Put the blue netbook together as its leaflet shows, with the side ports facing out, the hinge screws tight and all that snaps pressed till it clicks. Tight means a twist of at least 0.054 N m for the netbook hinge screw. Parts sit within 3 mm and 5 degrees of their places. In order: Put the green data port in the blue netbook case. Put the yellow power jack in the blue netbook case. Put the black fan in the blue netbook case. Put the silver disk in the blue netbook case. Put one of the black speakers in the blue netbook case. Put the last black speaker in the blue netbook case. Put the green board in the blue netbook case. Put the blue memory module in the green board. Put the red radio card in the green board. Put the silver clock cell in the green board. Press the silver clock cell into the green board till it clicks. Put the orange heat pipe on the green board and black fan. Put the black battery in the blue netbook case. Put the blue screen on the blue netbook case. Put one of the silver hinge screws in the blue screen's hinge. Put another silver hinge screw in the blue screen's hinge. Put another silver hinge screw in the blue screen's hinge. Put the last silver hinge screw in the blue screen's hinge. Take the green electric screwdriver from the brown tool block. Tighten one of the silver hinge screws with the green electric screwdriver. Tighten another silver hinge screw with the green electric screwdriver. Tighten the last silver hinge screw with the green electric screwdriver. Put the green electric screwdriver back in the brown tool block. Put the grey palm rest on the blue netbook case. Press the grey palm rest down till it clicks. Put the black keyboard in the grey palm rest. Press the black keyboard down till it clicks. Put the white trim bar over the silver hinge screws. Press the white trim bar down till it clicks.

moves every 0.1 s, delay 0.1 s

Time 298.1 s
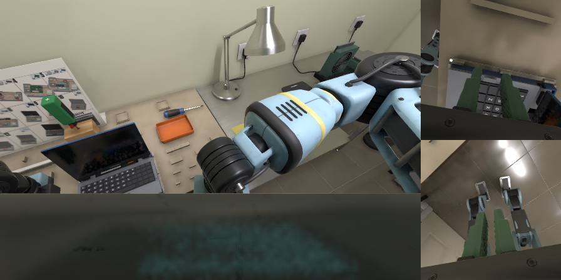C554 R508614282501600501600499503011e576546313 L388634283501600500457500590025e356547220 E500554

L451499517e500500504
L451499518e499501507
L451497521
L452499522
L456500527
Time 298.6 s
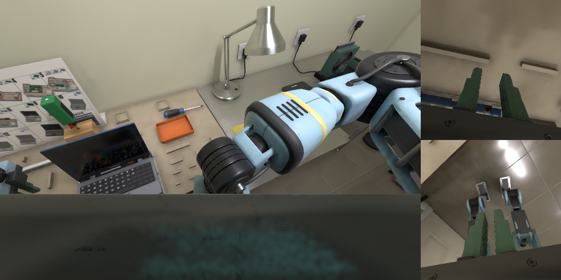C554 R508613281501600501600499503011e576545313 L361632292501600501457500590025e356546221 E500554

L459499533
L466498539
L471498543
L477499544e509498552
L482499541
